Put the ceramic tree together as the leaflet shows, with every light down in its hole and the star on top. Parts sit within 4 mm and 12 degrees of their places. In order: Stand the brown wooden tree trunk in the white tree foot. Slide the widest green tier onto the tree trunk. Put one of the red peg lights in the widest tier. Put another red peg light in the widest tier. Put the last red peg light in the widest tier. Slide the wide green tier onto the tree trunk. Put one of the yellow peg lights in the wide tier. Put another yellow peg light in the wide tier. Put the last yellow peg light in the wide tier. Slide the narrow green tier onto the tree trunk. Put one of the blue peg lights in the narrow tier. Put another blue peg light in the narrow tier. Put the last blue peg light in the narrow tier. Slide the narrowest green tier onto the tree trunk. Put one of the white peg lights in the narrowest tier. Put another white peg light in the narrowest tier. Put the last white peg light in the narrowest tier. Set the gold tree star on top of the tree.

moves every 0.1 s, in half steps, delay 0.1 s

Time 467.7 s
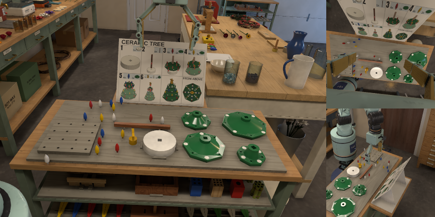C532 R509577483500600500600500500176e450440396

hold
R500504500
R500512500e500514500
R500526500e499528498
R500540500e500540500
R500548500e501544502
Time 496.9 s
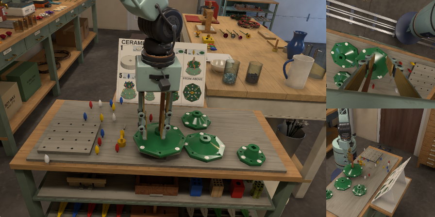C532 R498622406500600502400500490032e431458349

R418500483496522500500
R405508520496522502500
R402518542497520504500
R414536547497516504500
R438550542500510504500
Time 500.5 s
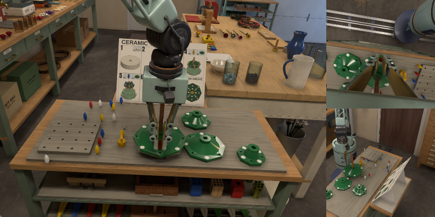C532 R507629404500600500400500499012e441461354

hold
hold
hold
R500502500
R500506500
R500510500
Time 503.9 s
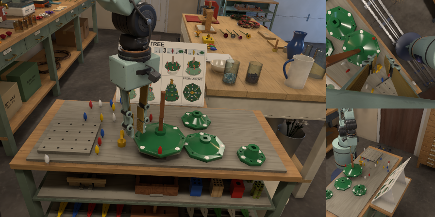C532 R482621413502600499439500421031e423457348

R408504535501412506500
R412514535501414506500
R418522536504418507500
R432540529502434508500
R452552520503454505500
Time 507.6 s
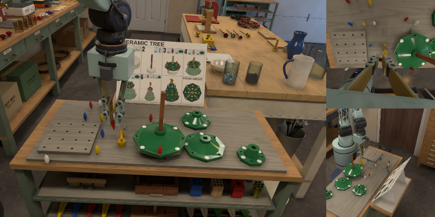C532 R469622424499600499600501499013e422457353

R528500502501426497500
R526500503501424497500
R525500501499424498500
R525500501499424498500
R526500503499424498500
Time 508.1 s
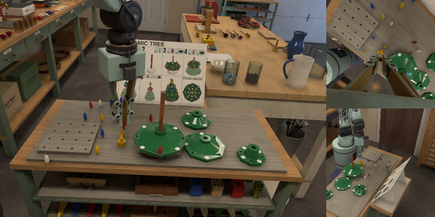C532 R476622425499600500576501565013e425458355

R528500502501424497500
R527500500502426499500
R526498498500426500500
R522500500499438498500
R518504500499456498500
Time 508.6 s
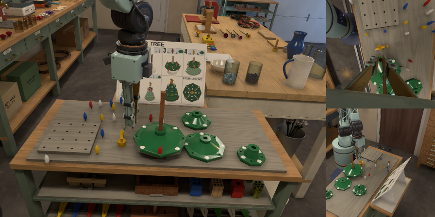C532 R483622425499600500515500599013e429459357

R509516500501474497500
R503530501
R499534503
R498528501500500500500
R497516499
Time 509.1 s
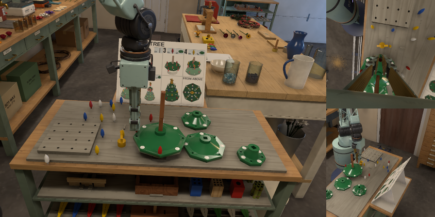C532 R485628426500600500499500600013e432460361

hold
hold
hold
hold
R503502501
R503504501
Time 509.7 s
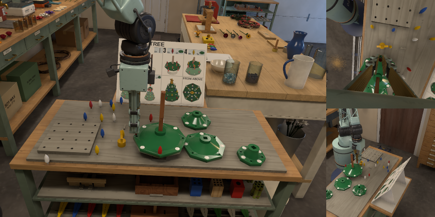C532 R485629426500600500499500600013e433460362

R503506501
R502508499
R500512500
R501512502
R500512500
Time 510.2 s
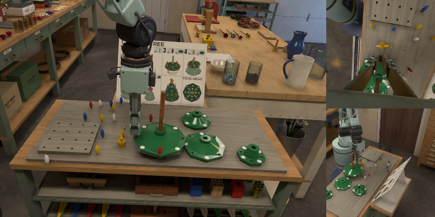C532 R485632426500600500499500600013e434461363

R500512500
R500510500
hold
hold
R500500500500500500514
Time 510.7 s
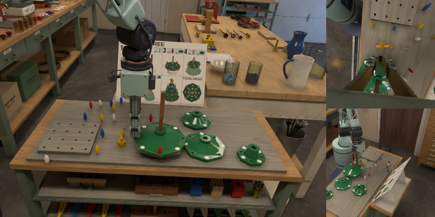C532 R485634426500600500499500600013e435462364

R500500500500500500513
hold
hold
hold
hold
R500490500
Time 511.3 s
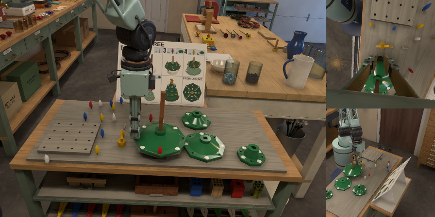C532 R485634426500600500499500600026e435462364

R499476503
R491448509500502500500
R478426522500506500500
R454424547500514500500
R434442575498520501505
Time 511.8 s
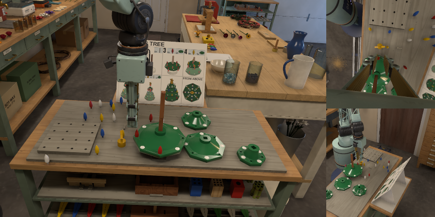C532 R480619431501600501504499600026e426459357

R419470594498524501500
R412492602499526503500
R408502603502526504497
R409502601503526505500
R407500595504528504500
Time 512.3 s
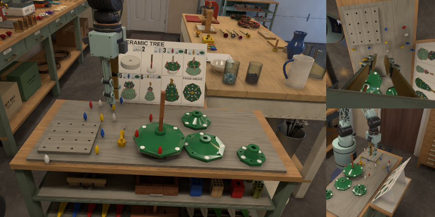C532 R457615457503600498528501596028e420461369

R408506597504528504500
R406524598505526506500
R411550600505526506500
R425570582504522504500
R443576560504516504500
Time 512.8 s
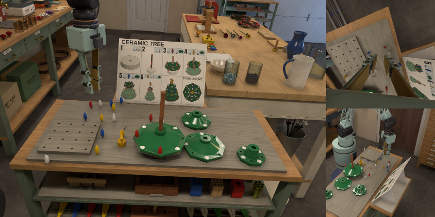C532 R433624481502600498550501586028e415468391

R469558531
R487534515
R498512501
R500506500
hold
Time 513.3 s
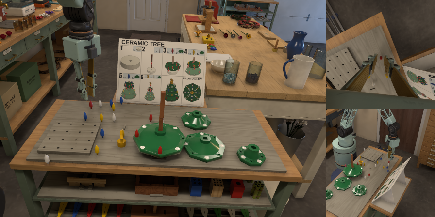C532 R429632486501600499553500585028e415471398

hold
R503522501
R505542502
R502548504
R499532503500502500481
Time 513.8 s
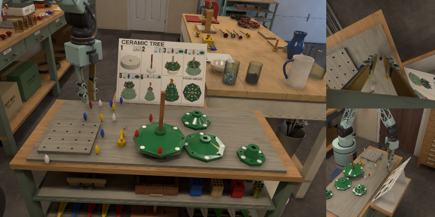C532 R429639486500600499553501585028e416473402

R498518501
R500508500502500499500
hold
hold
hold
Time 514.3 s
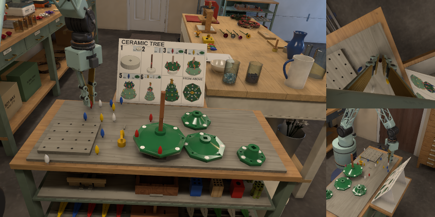C532 R429642486500600500554500584012e416474403

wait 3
R500492500
R502478499
R510454497500502500500
R521436494498506501500
R547436477498516501500
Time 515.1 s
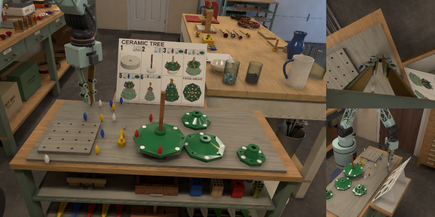C532 R431635486500600500555499584012e416471397

R573450459498528501500
R597472448498536501500
R609492446497540499500
R614502446496542497500
R610502443497542495500
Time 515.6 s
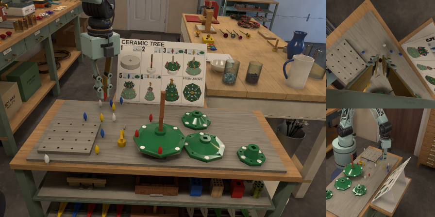C532 R454626474498600501577501564012e426467386

R608504442497542495500
R608506442497542495500
R613508444496542496500
R616506445496542496500
R613506448497540495500
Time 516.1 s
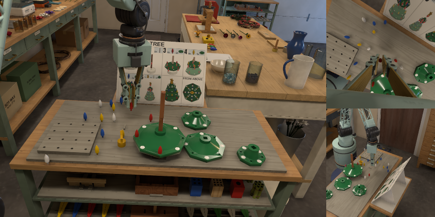C532 R484627459498600501596502529012e439467381

R601502452497538495500
R580498463497530495500
R558498473497520495500
R530502485497512495500
R513508494
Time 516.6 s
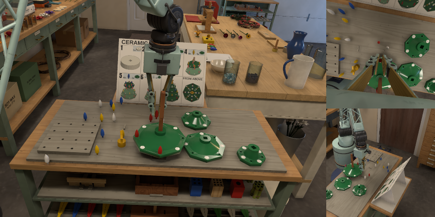C532 R506626449498600501600502502012e447469378

R504512498
R502514499
R500510500
R500504500
R500500500
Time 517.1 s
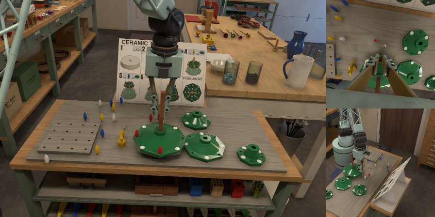C532 R507629449500600500600500501012e448469379

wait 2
R502502499
hold
R503506501
R502510499
R502514499
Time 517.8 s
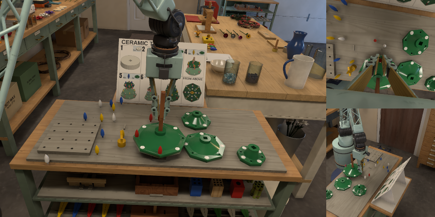C532 R507631449500600500600500501012e449470380

R502512499
R501510502
R501510502
R500508500
hold
